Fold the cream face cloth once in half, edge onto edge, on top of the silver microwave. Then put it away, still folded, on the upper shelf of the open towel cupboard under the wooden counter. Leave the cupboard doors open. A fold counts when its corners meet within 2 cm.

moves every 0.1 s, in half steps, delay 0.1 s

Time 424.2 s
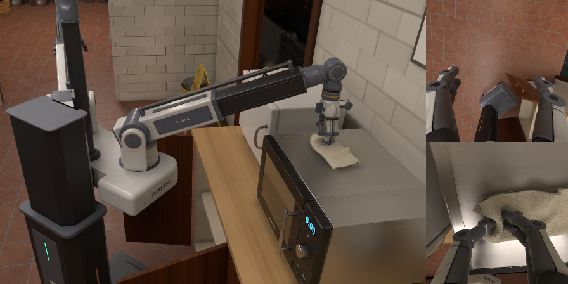C530 R608673558502600494526494404007t500491647i512515648m488516648e584620562 L333668756494598520596500528126t500574645i512427647m488427646e342619722

R501504502t500532479i500474487m500474488
Rt500534477i500472486m500472487
Rm500473487
R500504500
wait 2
R501494497
R501486497501500497500
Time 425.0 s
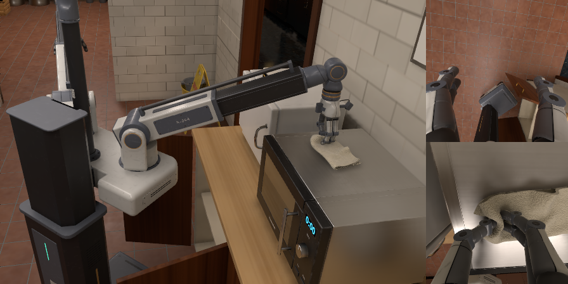C530 R608673558502600495526494404002t500494646i512513646m488514646e584620562 L333668756494598520596500528126t500574645i512427647m488427646e342619722

R502474495502500495500
R501460493502500495500
R502452492499500494500
R502452492499500494500
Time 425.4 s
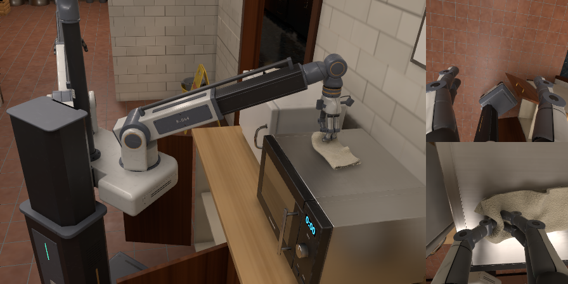C530 R609667557505600495526494404002t500494646i512512646m488514646e582614561 L333668756494598520596500528126t500574645i512427647m488427646e342619722

R502464492500498496500
R502476495500498496500
R501488497501500497500
hold
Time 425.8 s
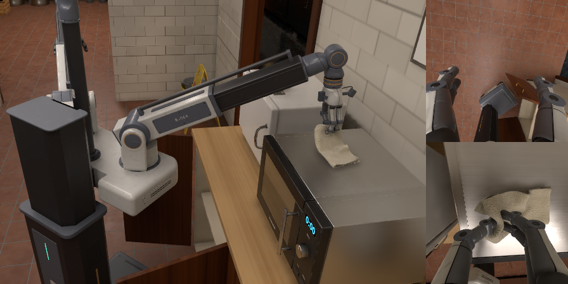C530 R610661556508599494526492404002t500494646i512512647m488514646e581609560 L333668756494598520596500528126t500574645i512427647m488427646e342619722

hold
hold
R498490497499500498500
R498482492500500496500
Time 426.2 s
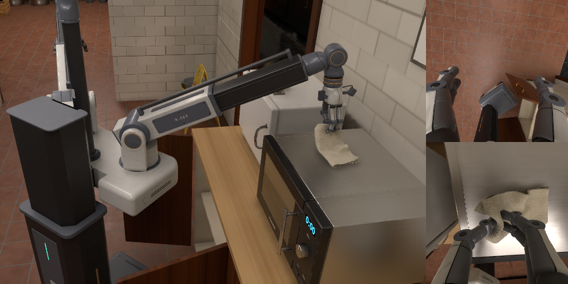C530 R610660556509599495526493404002t500494646i512512647m488514646e581609560 L333668756494598520596500528126t500574645i512427647m488427646e342619722

R499468487500500491500
R499458482499500489500
R499446478498500488500
R498440476498500485500
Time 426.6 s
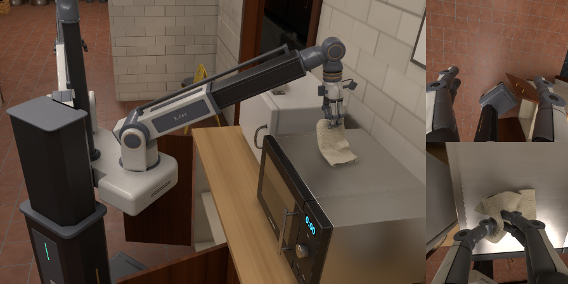C530 R610652553516599494525490404002t500494646i512512647m488514646e578603557 L333668756494598520596500528126t500574645i512427647m488427646e342619722

R497436474499500482500
R495436475497500483500
R494442478497500486500
R495450482498500488500
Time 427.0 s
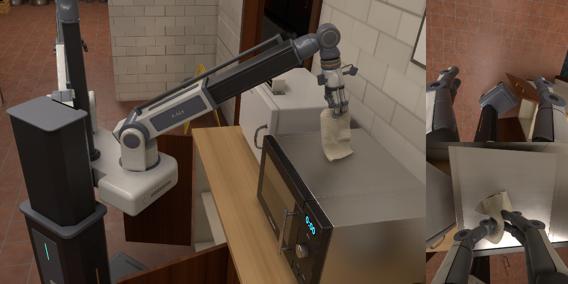C530 R610639548527596492523485404002t500494646i512513647m488514646e572593554 L333668756494598520596500528126t500574645i512427647m488427646e342619722

R497464486499498489500
R497476490
R497488495
R499496498499502498500
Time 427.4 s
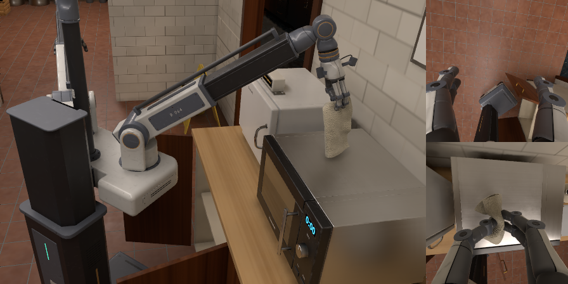C530 R609634546531595492524484404002t500494646i512513647m488514646e569589552 L333668756494598520596500528126t500574645i512427647m488427646e342619722

hold
hold
R499498498
hold
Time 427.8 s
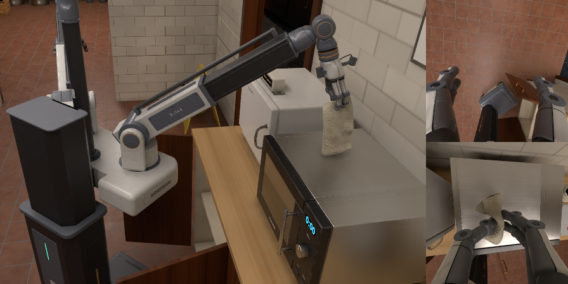C530 R609634546532594491523483404002t500494646i512513647m488514646e569589553 L333668756494598520596500528126t500574645i512427647m488427646e342619722

hold
hold
hold
hold
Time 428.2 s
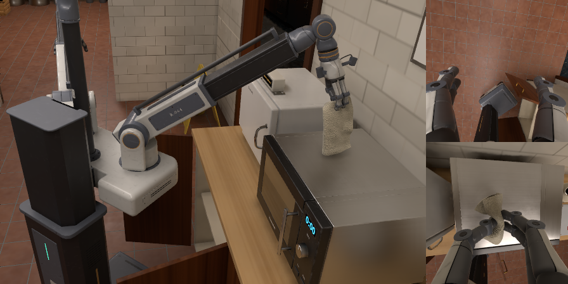C530 R609634546532594491523483404002t500494646i512513647m488514646e569589553 L333668756494598520596500528126t500574645i512427647m488427646e342619722

hold
hold
hold
hold
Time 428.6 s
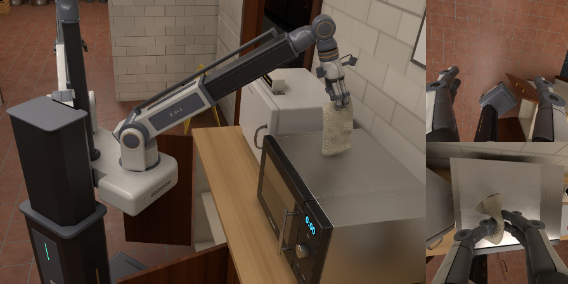C530 R609634546532594491523483404002t500494646i512513647m488514646e569589553 L333668756494598520596500528126t500574645i512427647m488427646e342619722

R494492501500498500500
R484488504
R469482511503494498500
R455480518505488497500
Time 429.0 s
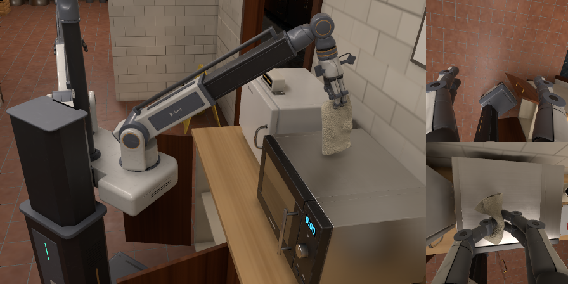C530 R606632547533594493525484404002t500494646i512513647m488514646e565588553 L333668756494598520596500528126t500574645i512427647m488427646e342619722

R438480528508480498500
R427486537510472497500
R421490543510466494500
R419496548510464494500
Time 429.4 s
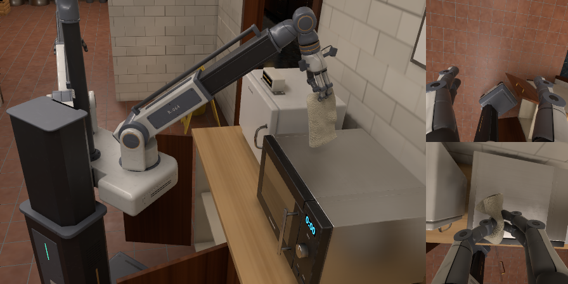C530 R592629555536593505541489410002t500494646i512512647m488514646e550587554 L333668756494598520596500528126t500574645i512427647m488427646e342619722

R421498552510462494500
R425500554510462494500
R426504556508460493500
R428506559508460493500
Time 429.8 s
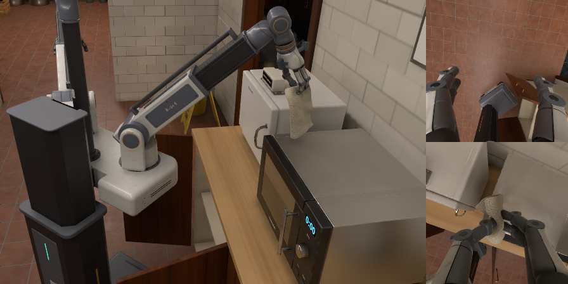C530 R576630567537590520564491423001t500494646i512512647m488513646e535590556 L333668756494598520596500528126t500574645i512427647m488427646e342619722

R432508562508462493500
R434510563506462494500
R435512564505460493500
R437512568505460493500
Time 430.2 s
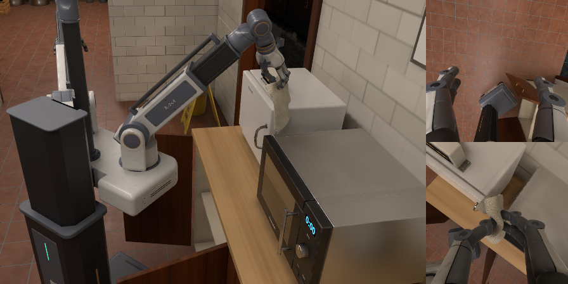C530 R562632581535587534582490443001t500494646i512512647m488512646e523596560 L333668756494598520596500528126t500574645i512427647m488427646e342619722

R438514569504462491500
R441516570502462492500
R442518572501460490500
R443516574500460491500
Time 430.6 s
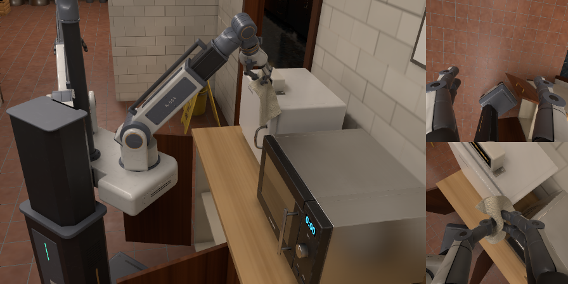C530 R549635596530585544593484467000t500494646i512512647m488511645e514601568 L333668756494598520596500528126t500574645i512427647m488427646e342619722

R444518575500460491500
R446518574500462491500
R446518574499462489500
R444516575499462489500
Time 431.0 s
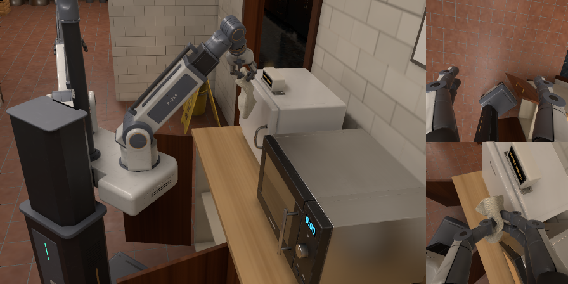C530 R538639612523583550597477494000t500494646i512512647m488511645e507606578 L333668756494598520596500528126t500574645i512427647m488427646e342619722

R441516575496460489500
R442516572496462489500
R442516572496462489500
R439516571496462489500
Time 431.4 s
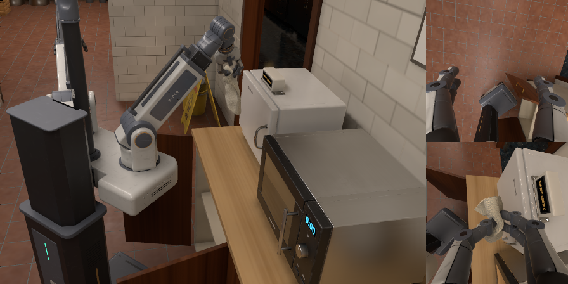C530 R525643629516584553593469521000t500495646i512512647m488511645e500610589 L333668756494598520596500528126t500574645i512427647m488427646e342619722

R437514568495462487500
R435512564495462487500
R433510563495464487500
R432508562497464486500
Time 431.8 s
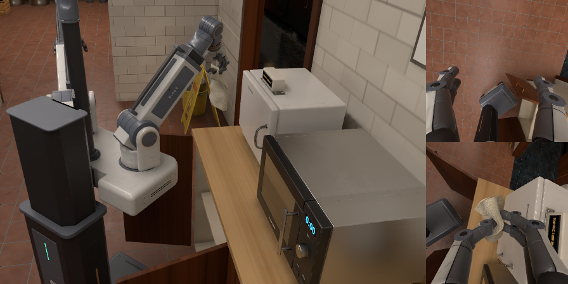C530 R512646643510585552580462546000t500495645i512512647m488511645e492612600 L333668756494598520596500528126t500574645i512427647m488427646e342619722

R428508559496464484500
R425508554494464485500
R423506551494464485500t500531478
R422504549496464484500
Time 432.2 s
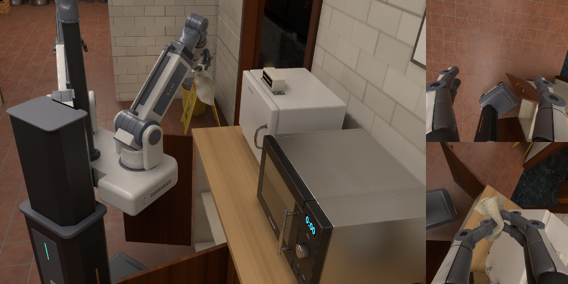C530 R496648655507586550561457566000t500495645i512512647m488510645e481613610 L333668756494598520596500528126t500574645i512427647m488427646e342619722

R418502546495464482500
R414500544495464482500m500478489
R413500540495466482500
R413500538496466481500
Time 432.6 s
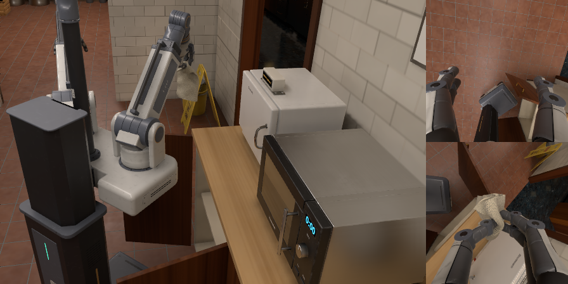C530 R478649665506588548536453581000t500496645i512512647m488510645e468613619 L333668756494598520596500528126t500574645i512427647m488427646e342619722

R421498531497470483500
R433498524497474486500
R452498516497480490500
R466498510499486494500
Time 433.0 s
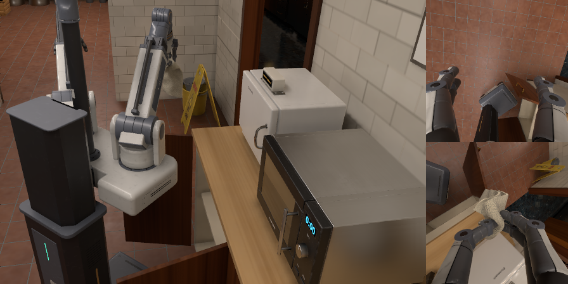C530 R464649671507588547515453587000t500496645i512512647m488510645e457612624 L332668756494598520596500528126t500574645i512427647m488427646e342619722

R484498504
hold
hold
hold
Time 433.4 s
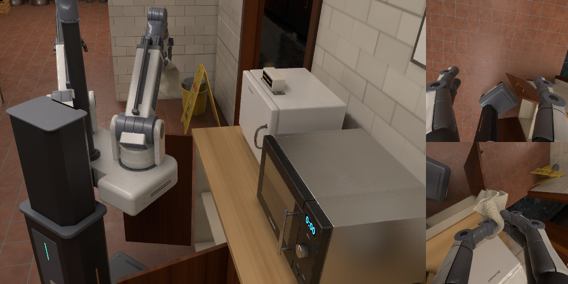C530 R461649672507588547513453587000t500496645i512512647m488510645e455612625 L332668756494598520596500528126t500574645i512427647m488427646e342619722

hold
hold
R502498496
hold
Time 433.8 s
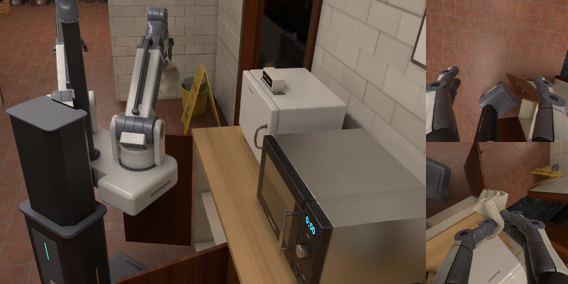C530 R462649672506588547513453587000t500496645i512512647m488510645e455612625 L332668756494598520596500528126t500574645i512427647m488427646e342619722

R502498496
hold
hold
hold
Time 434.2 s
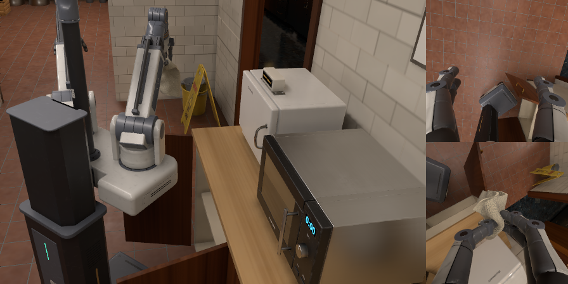C530 R462649672506588547513453587000t500496645i512512647m488510645e456612625 L333668756494598520596500528126t500574645i512427647m488427646e342619722

hold
hold
hold
hold
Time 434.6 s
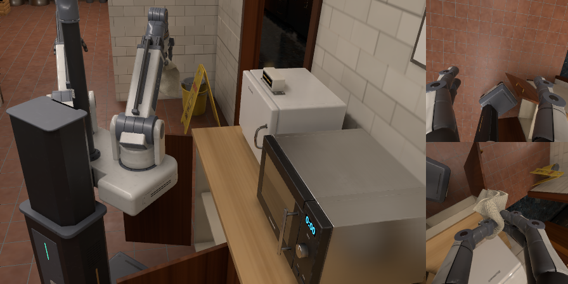C530 R462649672506588547513453587000t500496645i512512647m488510645e456612625 L333668756494598520596500528126t500574645i512427647m488427646e342619722

hold
hold
hold
hold
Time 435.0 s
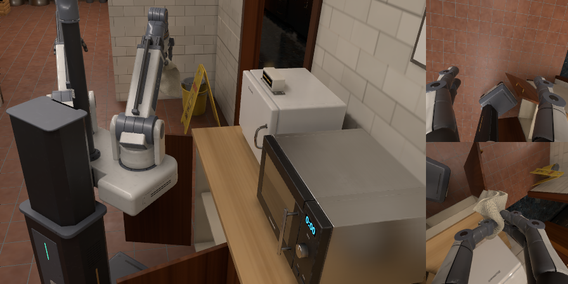C530 R462649672506588547513453587000t500496645i512512647m488510645e456612625 L333668756494598520596500528126t500574645i512427647m488427646e342619722

hold
hold
hold
hold
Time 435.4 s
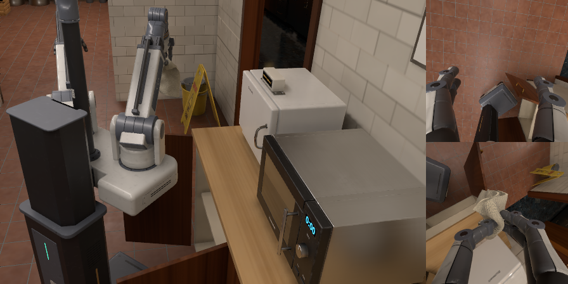C530 R462649672506588547513453587000t500496645i512512647m488510645e456612625 L333668756494598520596500528126t500574645i512427647m488427646e342619722

hold
hold
hold
hold
R501502497 L501502497
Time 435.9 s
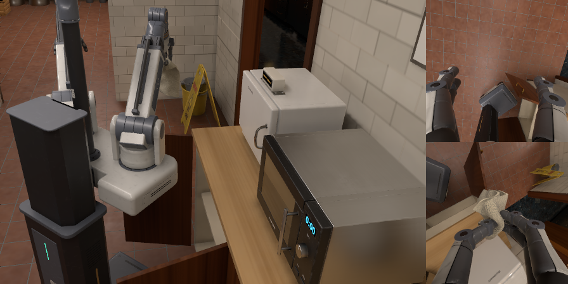C530 R462649672506588547513453587000t500496645i512512647m488510645e456612625 L333668756494598520596500528126t500574645i512427647m488427646e342619722

R501510497e498512501 L501508497e500512500
R502518499e498520501 L501516497e500520500
R502524499e499526503 L502522499e500526500
R501528497e498530501 L502528499e500532500
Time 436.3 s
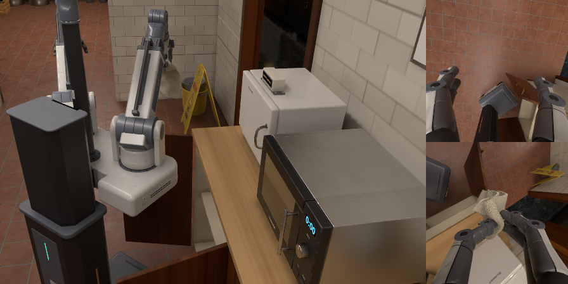C530 R462653672506588547513453587000t500496645i512512647m488510645e456616625 L333671756494598520596500528126t500574645i512427647m488427646e342623722

R501534497e498536501 L501534497e500538500
R501542497e497542499 L499542498e499544498
R501542497e498544501 L499542498e499544498
R501540497e500542500 L502538499e500542500
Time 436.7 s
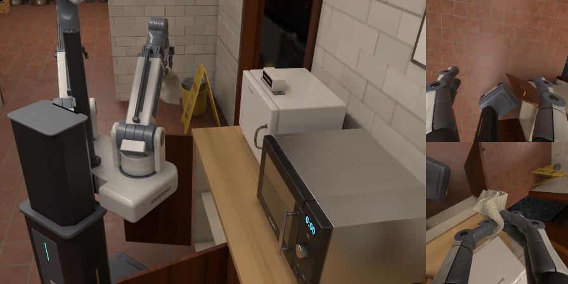C530 R462661672507588547513453587000t500496645i512512647m488510645e456625624 L332680756494598520596500528126t500574645i512427647m488427646e342631722

R501540497e498542501 L501540497e502544499
R501542497e498544501 L501542497e502546499
R499544498e498546501 L501544497e499546498
R500538500e499540503 L502538499e500542500
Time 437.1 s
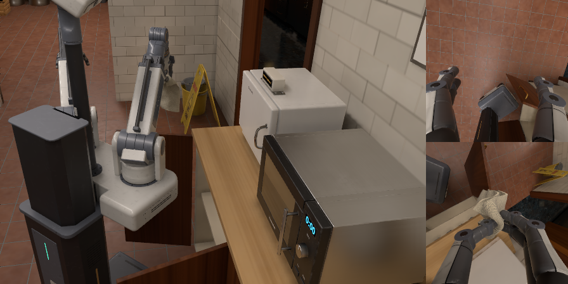C530 R462670672506588547513453587000t500496645i512512647m488510645e456634624 L332689756494598520596500528126t500574645i512427647m488427646e342641722

R502538499e499540503 L502536499e500540500
R501540497e500542500 L501538497e500542500
R501540497e500542500 L501538497e499542498
R501538497e498540501 L499538498e500542500
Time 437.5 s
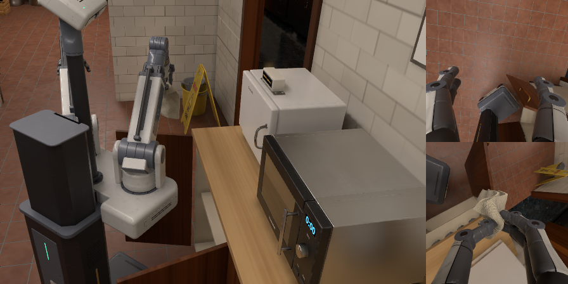C530 R462679672506588547513453587000t500496645i512512647m488510645e456643625 L333698756494598520596500528126t500574645i512427647m488427646e342649722

R501538497e500540500 L500538500e500540500
R501538497e498540501 L501538497e500542500
R502534499e498536501 L501534497e501536497
R502538499e499540503 L501536497e500540500
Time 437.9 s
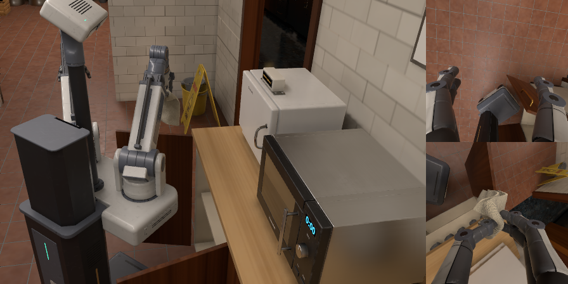C530 R462687672506588547513453587000t500496645i512512647m488510645e456651625 L333706756494598520596500528126t500574645i512427647m488427646e342658722

R501536497e498538501 L500536500e500538500
R501534497e500536500 L502532499e500536500
R501534497e500536500 L501534497e500538500
R501534497e498536501 L501534497e501538497
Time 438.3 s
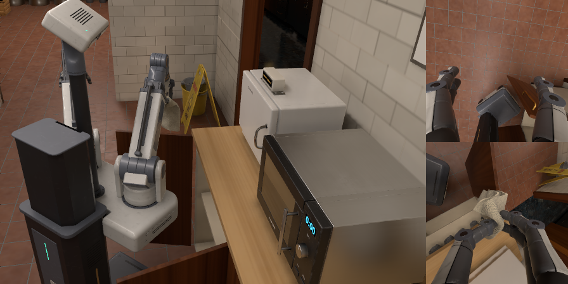C530 R462695672506588547513453587000t500496645i512512647m488510645e456659624 L333714756494598520596500528126t500574645i512427647m488427646e342666722

R499534498e498536501 L499534498e500538500
R499534498e499536503 L502532499e500538500
R502536499e499538503 L502534499e500538500
R502534499e501536502 L501534497e500538500
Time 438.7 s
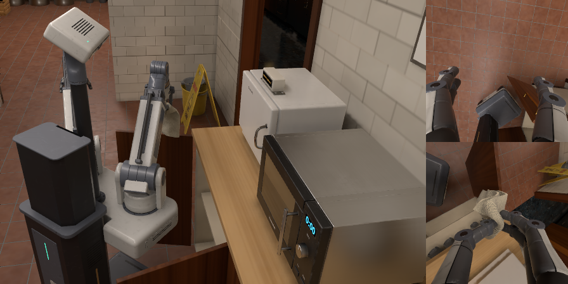C530 R462703672506588547513453587000t500496645i512512647m488510645e456667625 L333722756494598520596500528126t500574645i512427647m488427646e342673722

R501532497e498534501 L499532498e499536498
R501534497e498536501 L499532498e500536500
R501534497e498536501 L502532499e500536500
R502530499e499532503 L502530499e502534499
